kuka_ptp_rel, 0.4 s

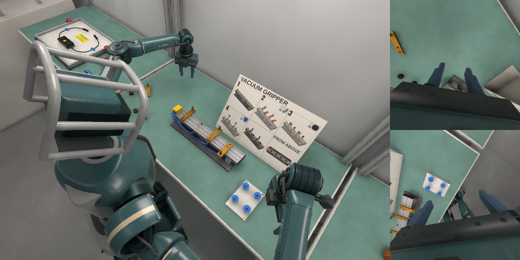R joints 118 72 -96 109 -74 107 -107, 386 -351 276, 0 0 -100, -55 -83 0, 110. L joints 101 56 -99 69 -84 91 55, 536 425 171, 0 -1 -100, 68 -74 1, 48. Torso joints 422. Base. Camera 82 -400 923, 32 51 -80, 86 -52 0

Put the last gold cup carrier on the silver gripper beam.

R: PTP_REL {A1 -0.05, A2 0.11, A3 -0.03, A4 -0.08, A5 -0.05, A6 -0.03, A7 -0.19}
L: PTP_REL {A1 0.04, A2 -0.07, A3 0.00, A4 0.06, A5 -0.03, A6 0.05, A7 0.13}
SET_base({forward -0.9, left -5.8, turn_left 10.56})
